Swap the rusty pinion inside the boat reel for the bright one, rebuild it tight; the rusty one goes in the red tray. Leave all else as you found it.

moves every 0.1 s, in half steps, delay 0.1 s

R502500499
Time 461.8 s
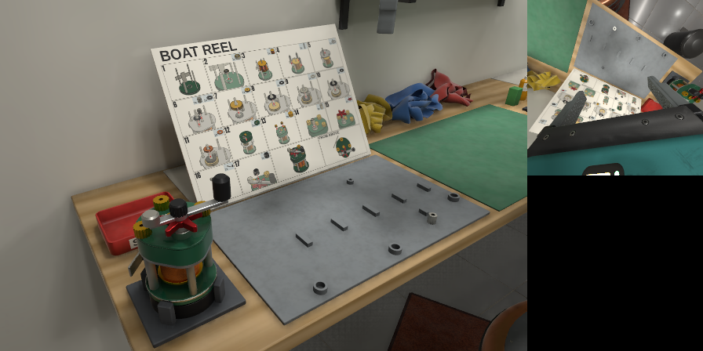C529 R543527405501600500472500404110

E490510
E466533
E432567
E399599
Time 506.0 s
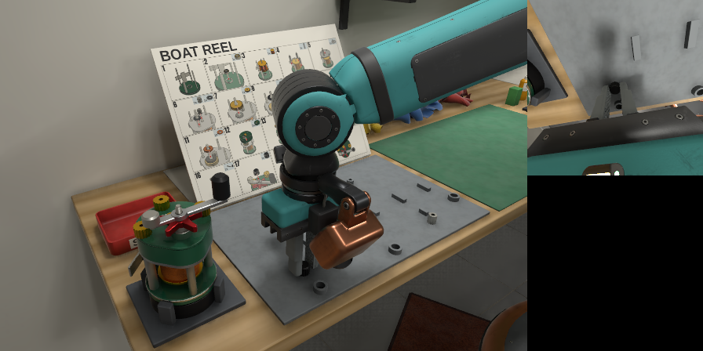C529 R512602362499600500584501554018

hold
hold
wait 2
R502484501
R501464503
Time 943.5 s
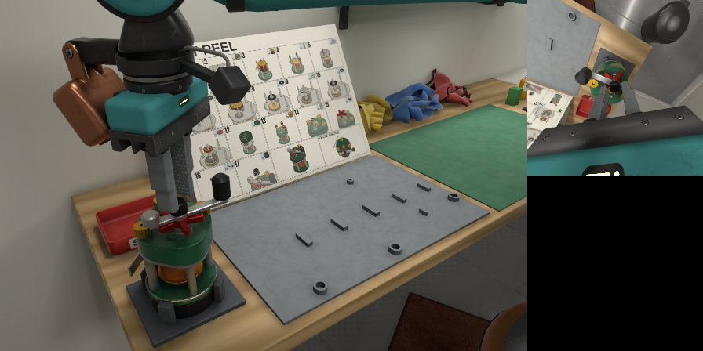C529 R475563345501600500478500402025

R502500502500356500500
R504500502500356500500
R504500501498356499500
R504500502498356499500
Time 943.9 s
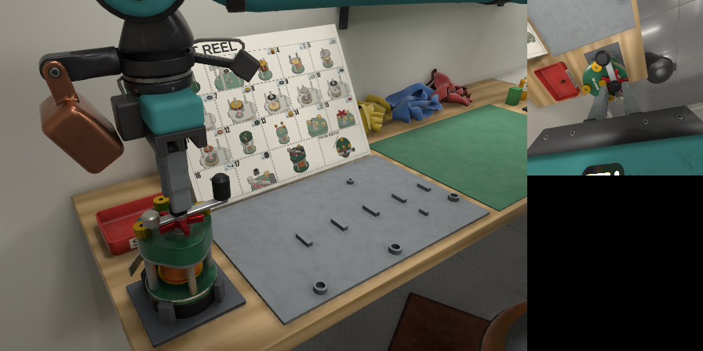C529 R475563346500600501556501417025

R503498503500356500500
R501498502500356500500
R503498501500354500500
R502500501500354500500
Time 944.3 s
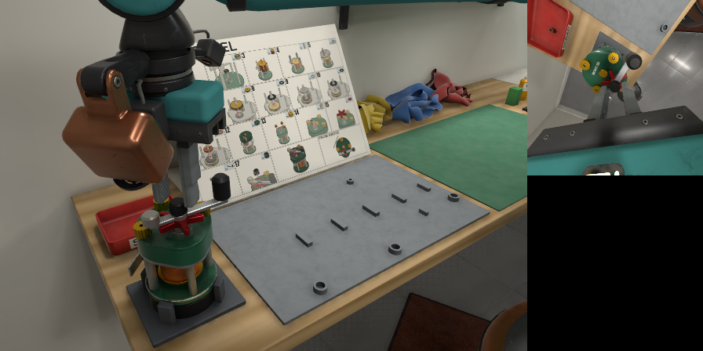C529 R475563346500600501599500485025

R504502502500356500500
R504500501500356500500
R502500501500356500500
R502504501500372500500
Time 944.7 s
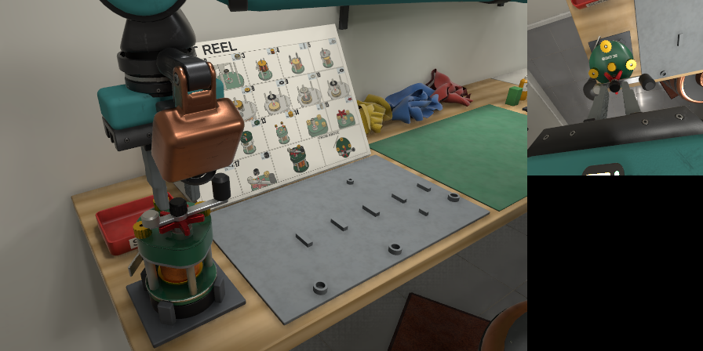C529 R475563346499600500578500562025

R503512503500400500500
R504514502500436500500
R504510503500466500500
hold
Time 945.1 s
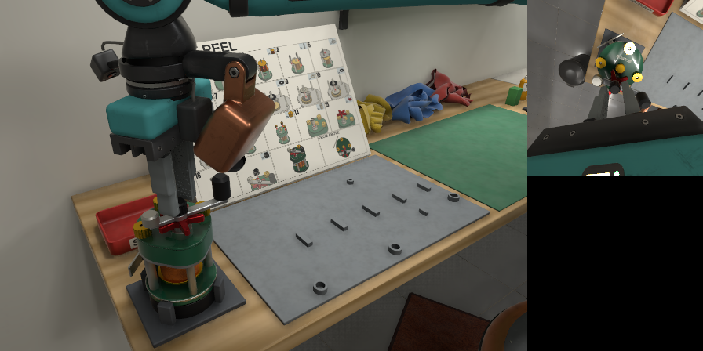C529 R474565346499600500533500594025

hold
hold
hold
R503500501500500500490
hold
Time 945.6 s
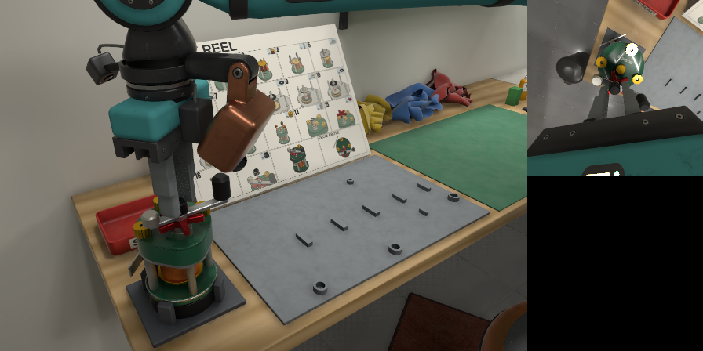C529 R474565346499600500531500595024

hold
hold
R503500501500508500495
R503500501500546500500
R503500501500588500500
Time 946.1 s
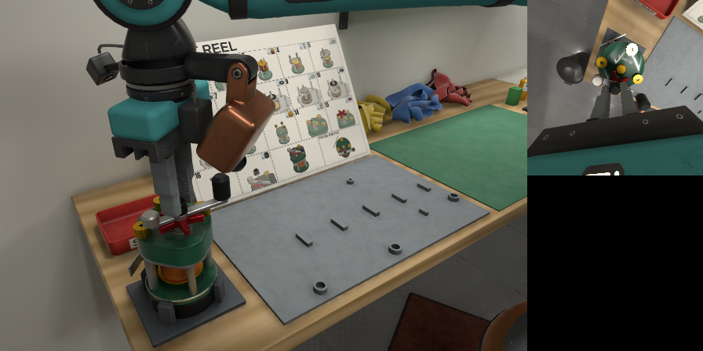C529 R474565346499600500537500593019

R503500501500620500500
R503500501500634500500
R503500500500640500500
R503500500500642500500
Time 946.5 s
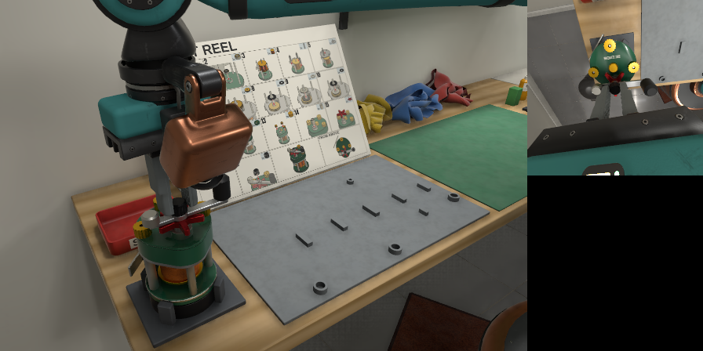C529 R475565346499600500584500554019

R504500502500642500500
R504500501500640500500
R504500502500640500500
R502498502500642500500
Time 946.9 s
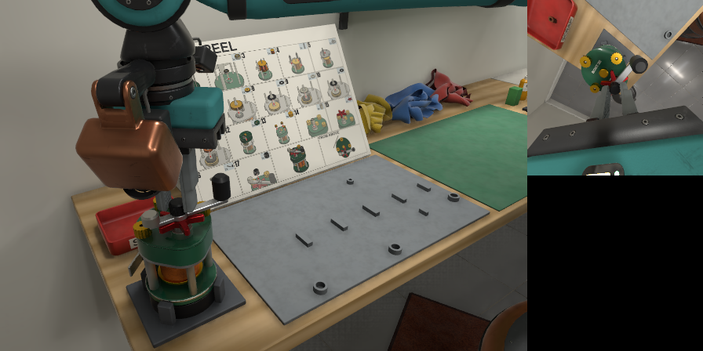C529 R475565346500600501597500477019

R503498501500642500500
R504498502500642500500
R504498502500640500500
R503498502500640500500
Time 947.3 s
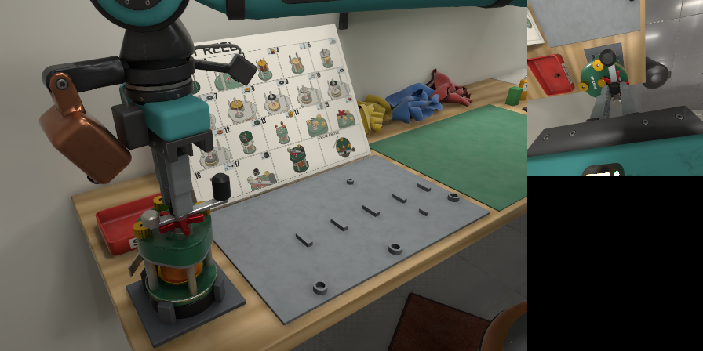C529 R475565346501600500542500409019

R504498502500642500500
R504498501500642500500
R504498502500642500500
R504498501500642500500
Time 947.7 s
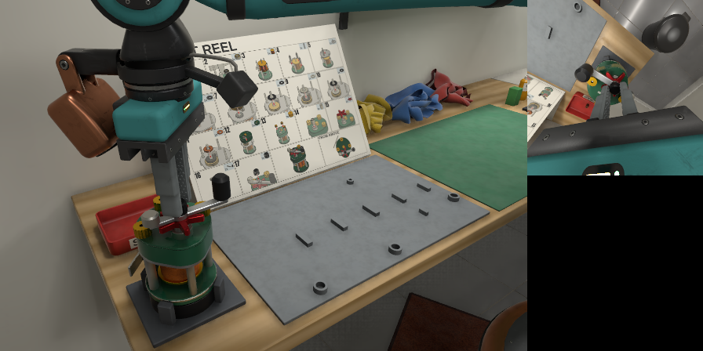C529 R475565345501600500474500403019

R504498500502642499500
R504498500502640499500
R503498500500640500500
R503498499500640500500
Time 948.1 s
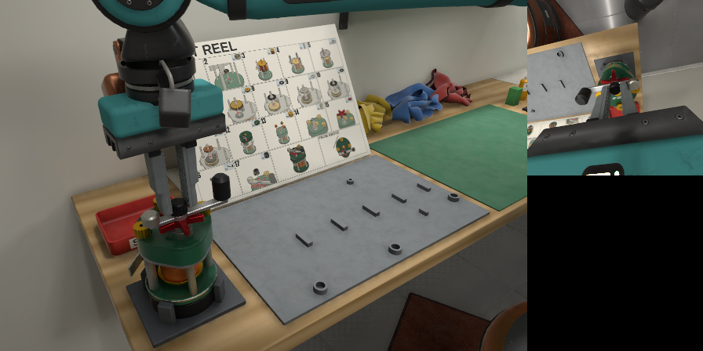C529 R475565345500600500408500461019

R503498499500642500500
R502496500500642500500
R502498500500642500500
R502498500500634500500
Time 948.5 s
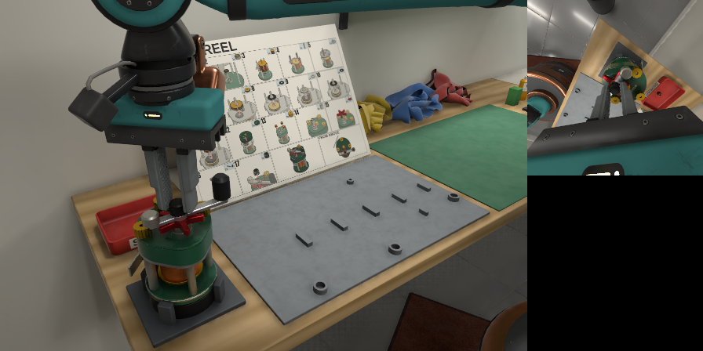C529 R474565345500600500404500529019

R502498499498596501500
R502498499498554501500
hold
hold
